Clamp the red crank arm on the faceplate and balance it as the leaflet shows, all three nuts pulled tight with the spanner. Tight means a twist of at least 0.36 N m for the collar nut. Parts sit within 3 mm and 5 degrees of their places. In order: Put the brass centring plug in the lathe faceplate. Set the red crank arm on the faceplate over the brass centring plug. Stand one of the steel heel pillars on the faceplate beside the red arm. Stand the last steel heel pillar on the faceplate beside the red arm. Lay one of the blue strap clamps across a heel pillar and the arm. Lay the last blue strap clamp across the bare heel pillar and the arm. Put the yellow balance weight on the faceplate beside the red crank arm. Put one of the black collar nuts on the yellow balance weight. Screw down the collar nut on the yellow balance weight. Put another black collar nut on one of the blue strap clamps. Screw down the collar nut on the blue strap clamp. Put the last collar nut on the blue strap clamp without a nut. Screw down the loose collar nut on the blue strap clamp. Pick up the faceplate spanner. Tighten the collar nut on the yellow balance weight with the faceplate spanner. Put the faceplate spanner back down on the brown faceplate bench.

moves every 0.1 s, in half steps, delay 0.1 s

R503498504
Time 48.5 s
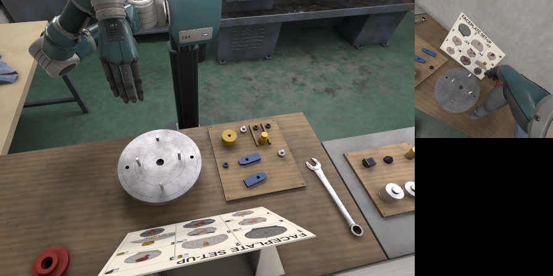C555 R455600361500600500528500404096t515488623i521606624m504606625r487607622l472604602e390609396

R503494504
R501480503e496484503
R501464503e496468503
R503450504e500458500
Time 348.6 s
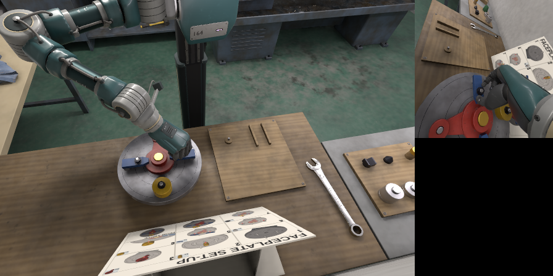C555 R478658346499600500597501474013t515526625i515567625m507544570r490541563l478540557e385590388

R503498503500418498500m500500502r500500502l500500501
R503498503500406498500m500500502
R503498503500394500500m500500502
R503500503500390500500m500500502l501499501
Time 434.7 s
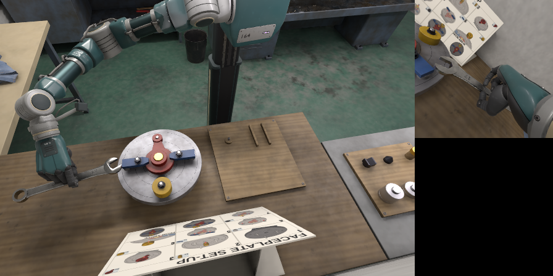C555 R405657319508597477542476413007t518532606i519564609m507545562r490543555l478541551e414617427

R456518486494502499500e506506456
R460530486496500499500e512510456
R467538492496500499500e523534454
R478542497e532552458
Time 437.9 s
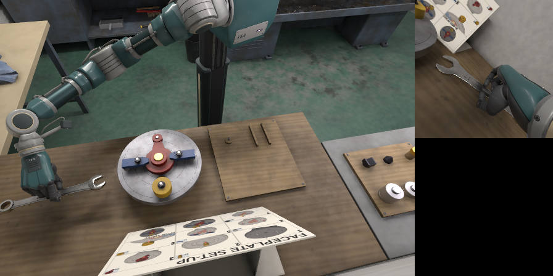C555 R393669314510596473541471414008t518530608i518563608m507545562r490543555l478541551e417630418

hold
hold
hold
E498500
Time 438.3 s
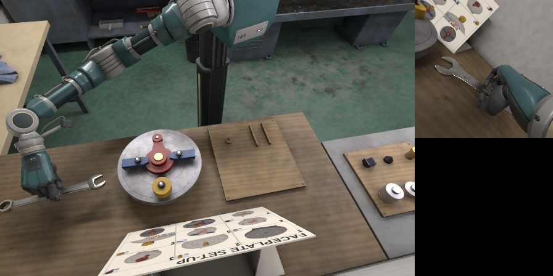C555 R393669314510596473541471413008t518531607i518563608m507545562r490543555l478541551e417630418

E482499
E452498
E421497
E401496
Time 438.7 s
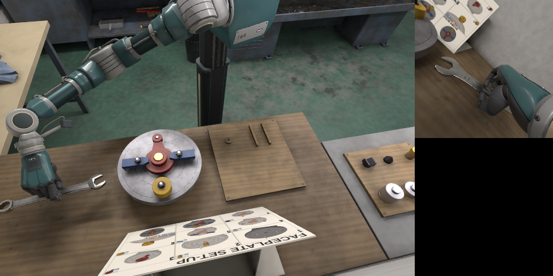C555 R393669314510596473541471413008t518531607i518563608m507545562r490543555l478541551e417630418

E402496
E424497
hold
hold
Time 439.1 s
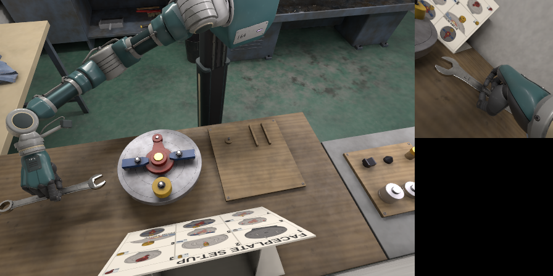C555 R393669314510596473541471413008t518531607i518563608m507545562r490543555l478541551e417630418

hold
hold
hold
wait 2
R502504502502500500500
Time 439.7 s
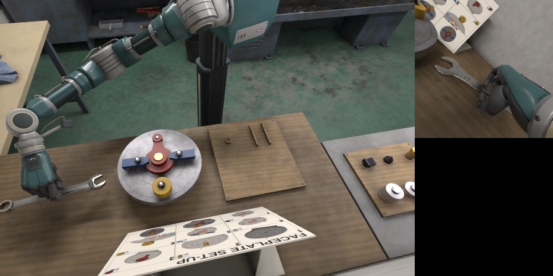C555 R393669314510596473541471413008t518531607i518563608m507545562r490543555l478541551e417630418

R500512500506498502500
R498520500510498503500
R496528498514498503500
R496534498514498501500
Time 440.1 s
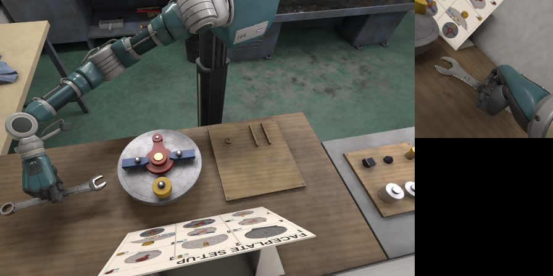C555 R393673314509597479542477412008t518531607i518563608m507545562r490543555l478541551e417629415

R498534498512496501500
R500532500510498501500
R502526500506500502500
R502522502502500502500t500512493i502489494
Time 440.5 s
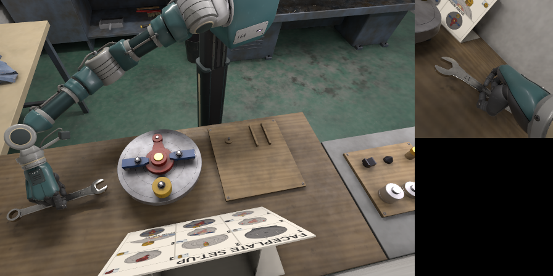C555 R392682314509599488544485411008t517531607i518563608m507545562r490543555l478541551e418627408

R502516502
R502506502
hold
hold
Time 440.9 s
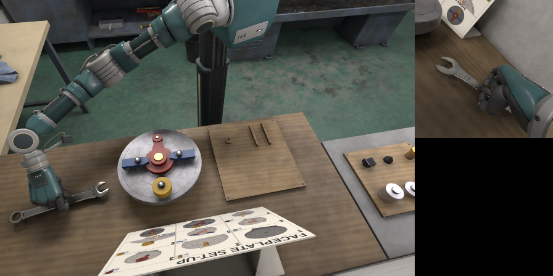C555 R391684314509599488544485411007t517531606i517564609m507545562r490543555l478541551e419628407

hold
hold
R504496504
hold
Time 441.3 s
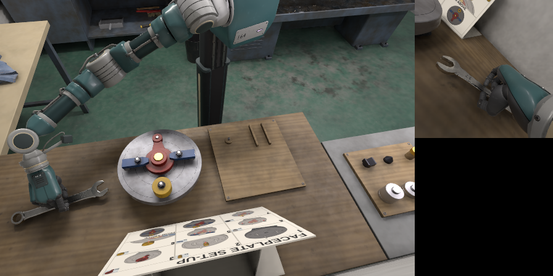C555 R391684314509599488544485411006t517532605i517564609m507545562r490543555l478541551e419628407

hold
hold
R504502504494498498500
R504508504486498497500
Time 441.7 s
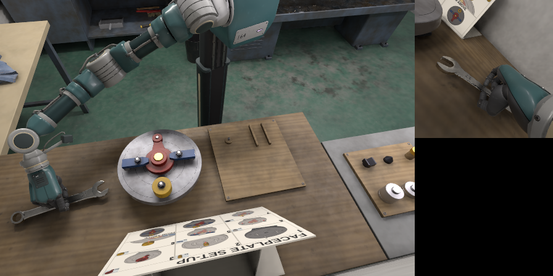C555 R392685314509599486544483412006t517533605i517564609m507545562r490543555l478541551e419629408

R504510504482498495500
R504508502482498495500
R502508502488500497500t500509496i503488492
R502506502494500498500
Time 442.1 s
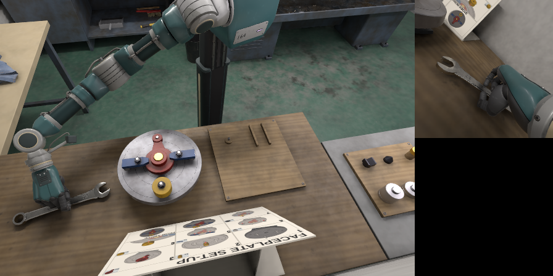C555 R392687314512596475545472415006t517533605i517564609m507545562r490543555l478541551e421633409

R504502504
R504500504
hold
Rt502508497i500496500
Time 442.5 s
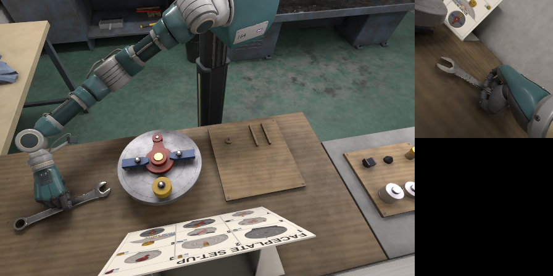C555 R392688314513596474545471415000t517538603i520554602m507545562r490543555l478541551e422634408

R502500502t502504499i500499502
Rt500494504i498504505m499499512r500497511l500498509
Rt499498504i499500505
Rt499490503i498510503m500500506r500499506l500499504
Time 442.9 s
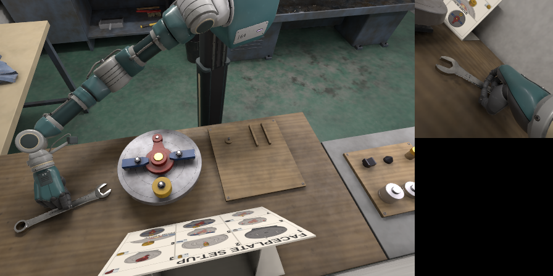C555 R392688313513596474545471415000t518538605i519554606m506543572r490540564l478539558e422634408

Rt499487501i497518502m500500502r500500502l500500502
Rt500486501i497523500m500500501
Rt500489501m500500502
Rt500490502i500503500
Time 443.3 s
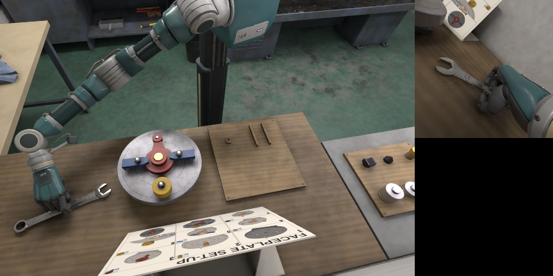C555 R392687313513596474545471415016t517527606i516574607m506543574r490540566l478539559e422634408

Rt499491500i500497500l501500500
hold
Rt500494499i500498500
R502504506498500500500
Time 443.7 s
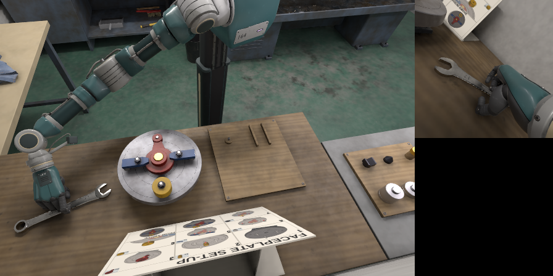C555 R392687313513596474545471415023t516520606i516573607m506543574r490540566l479539560e422634408

Rt501497500
R502496506
R502484504t501499500
R502470502504500502500t501500500
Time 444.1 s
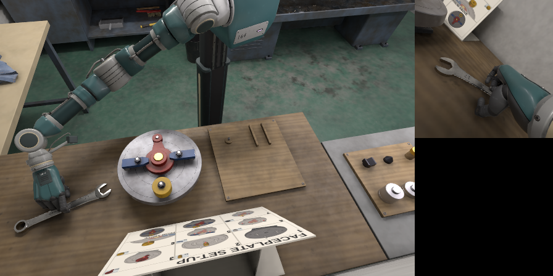C555 R392687314512596474545471415025t517518606i517573607m506544574r490540566l479539560e422634409

R504460500512500505500t500503500
R506462498521500510500
R506472498525500514500t499503500
R506484498527500514500
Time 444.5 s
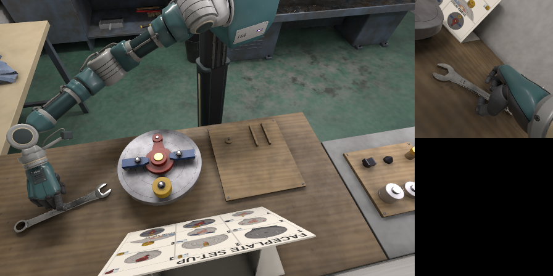C555 R392680313507599485546483413023t517520606i517573607m506544574r490540566l479539560e418629410

R504488498523500510500t500501500
R504492500517500507500
R504496502508500503500
hold
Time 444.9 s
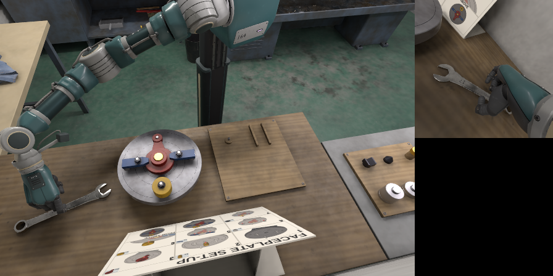C555 R392678313500600500547500412021t517521606i517573607m506544574r490540566l479539560e416621406

hold
R506518498492498497500t500501500i500499500
R507536493485496493500t500503499i500496499m500500499r500500499l500500499
R508540495488496495500t500501500i500499500m500500499r500501500l500499500
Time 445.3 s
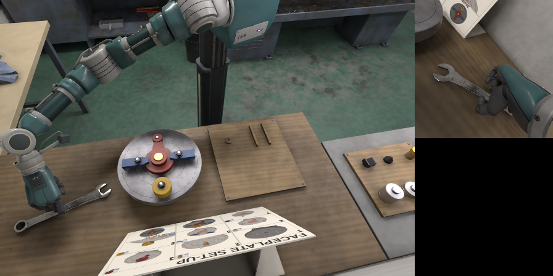C555 R393681313502600497548496412021t517522606i517572607m506544574r490540566l479539560e416622405

R506534498m500500501l500500501
R506530502m500500501r500500501l500500501
R504524502
R502514504
